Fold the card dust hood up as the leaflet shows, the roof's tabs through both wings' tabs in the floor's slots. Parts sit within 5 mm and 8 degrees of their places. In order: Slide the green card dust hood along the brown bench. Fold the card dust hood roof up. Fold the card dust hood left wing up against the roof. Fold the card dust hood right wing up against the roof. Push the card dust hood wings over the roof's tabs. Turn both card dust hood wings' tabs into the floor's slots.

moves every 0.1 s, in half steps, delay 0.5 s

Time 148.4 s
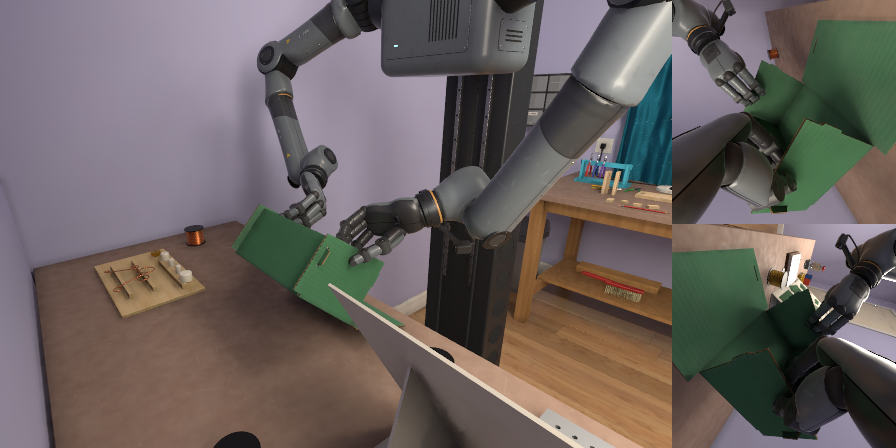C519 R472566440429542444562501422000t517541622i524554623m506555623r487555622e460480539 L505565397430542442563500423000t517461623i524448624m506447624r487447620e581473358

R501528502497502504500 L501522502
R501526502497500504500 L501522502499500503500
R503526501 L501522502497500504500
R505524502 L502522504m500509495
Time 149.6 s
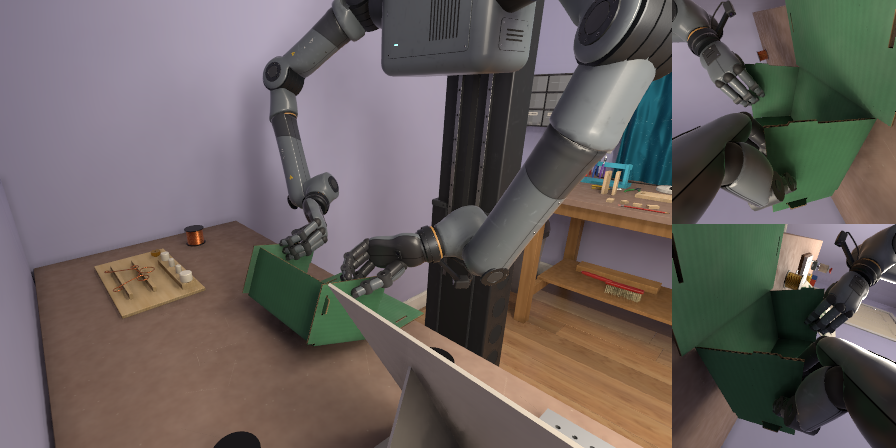C519 R472580440427537442562501422000t516541622i524554623m506555623r487553621e464490533 L506579396429538441564500423000t517461623i524448624m506447624r487450618e579485364

L502504504
L501502502498500501500
hold
hold
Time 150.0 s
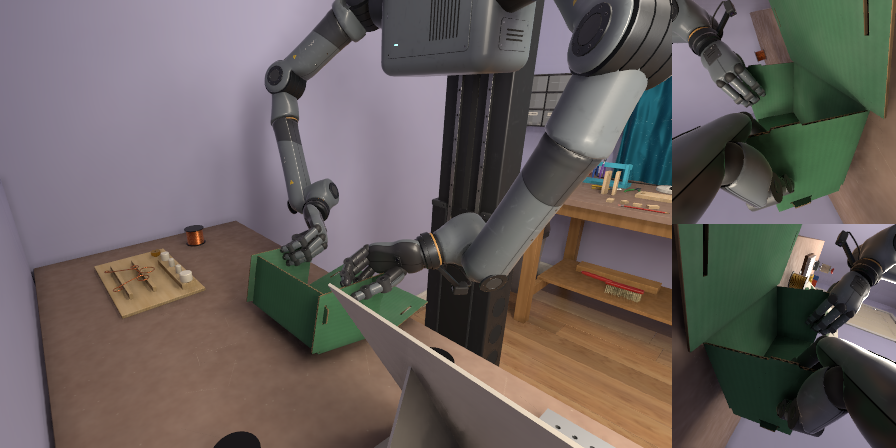C519 R472584440427537442562501422000t511540621i524553623m506555623r487555621e465493531 L506583397429538441564500423000t514461623i524448624m506447624r487448620e578488365

R504506503t507523490i499489495m500496498r500496498 L499500503499502498500t505475489i499513494m500507497
R505502502t503508497i500496498m500499499r500499499 L497498504t502491497i500505498m500502499r500501500
R507500501t500499500i500501500m500501500r500501500 L498496505498502501500t500501500i500499500m500499500r500499500e491498500
R507498501i500502500m500502500r500502500 L497496504i500498500m500498500r500498500e496500500
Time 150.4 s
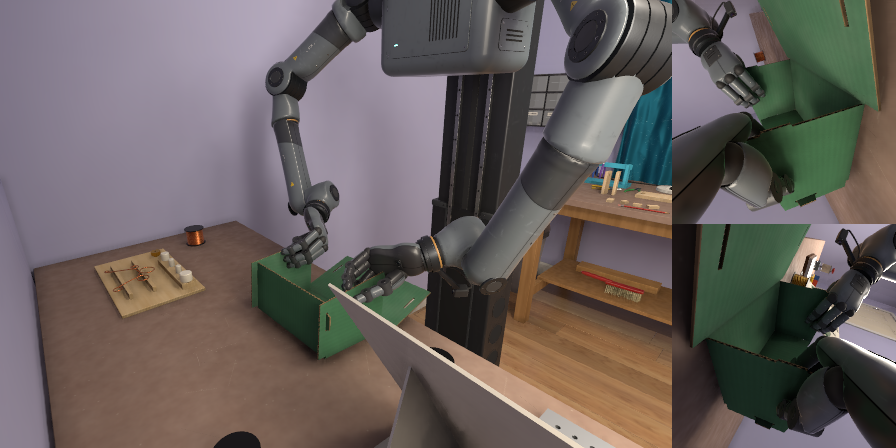C519 R472585440427537442562500422000t511540621i524553623m506555622r487555621e465494531 L506584397429538441564500423000t514461623i524448624m506447624r487449620e578489366

R504496500t500500499r500503500 L497498504t500500499i500497500m500497500r500497500e519506502
Rm500501500r500502500 Lt500500499i500497500m500497500r500497500e543512505
Ri500499500 Lt500501499i500497500m500496500r500496500e553516507
Rt501503499i500499500 Lt500500499e552516509
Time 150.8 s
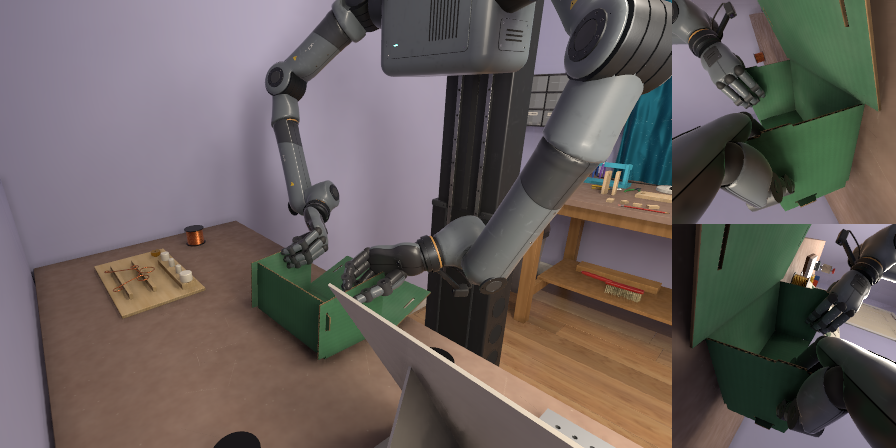C519 R472585440427537443562501422000t511540622i524553623m506555622r487554621e465493531 L506584397429538441564500423000t514462623i524448624m506447624r487449620e578488366

Rt501503499 Le551516512
Rt501504499 Lt501498499i500499500e550516515
R500502500t507498502i500505502m500504502r500502500 Le544516516
Rt506501501i500503501m500503502r500498500e508506512 Lt501497499
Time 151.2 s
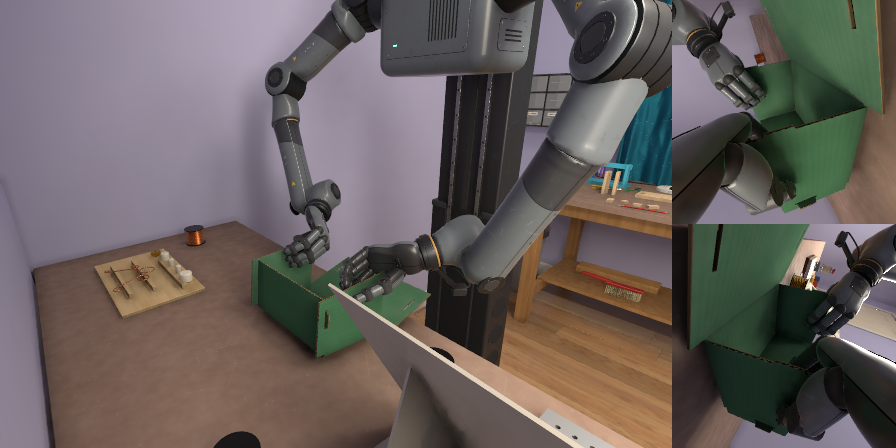C519 R473584440427537443562501422003t510535622i524555622m506556622r487557621e466493532 L505583398428537441563499423005t513467623i524446624m506445624r487446620e582490366

R502500499t506504500i500501500m500501501e520514526 Lt500497500
Rt502499501i500503501m500501501r500503500e526516534 L499498498
Re529518535
Rt501497501e530518532 Lt500497499
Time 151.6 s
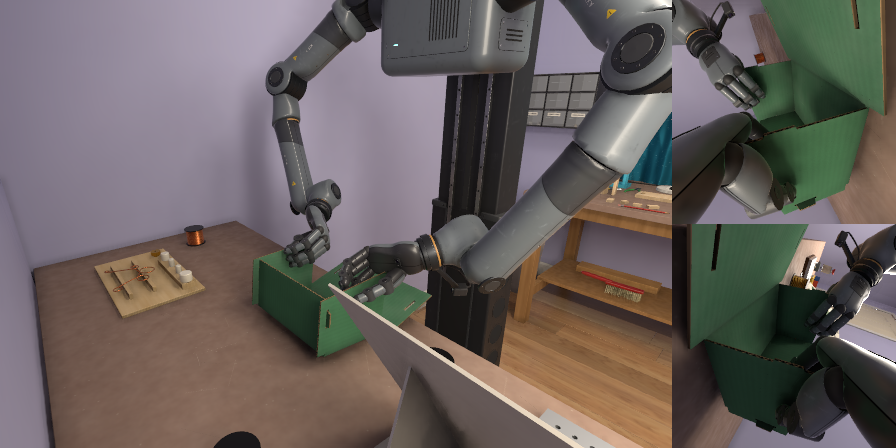C519 R473584440427537443562501422002t511536621i524554623m506556622r487557621e466493531 L506583398428537441563499423009t513468623i524444624m506442624r487444620e593493369

Rt500496501i500503500m500503500r500504500e524514526 Lt501501500i500496501m500497500r500495501
R502496499 L498500501t503502501e510504506
R501496497502500499500t500498500 L498498501502500499500i500496501m500497501r500495501e512504505
R499496498504500495500t500500499i500501500 L498498501505500493500t502502501
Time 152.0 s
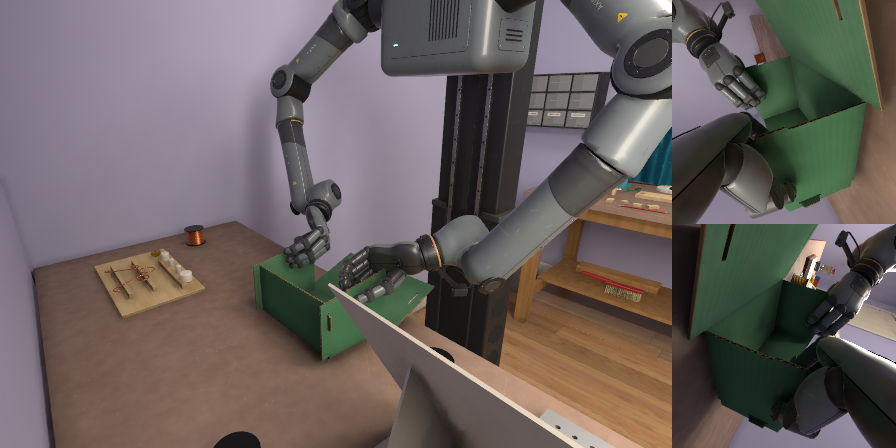C519 R473584440427537443562501422005t517536623i524556623m506559624r487556621e469496536 L506583398428537441563499423008t514467622i524443624m506442624r487444620e596494370

R497498499506500490500 L497498499508500489500i500498500
R496498497509500487500 L497498499510500488500i500499500m500499500
R496498497512500485500 L499500498513500486500
R496498497514500484500 L499498498514498484500
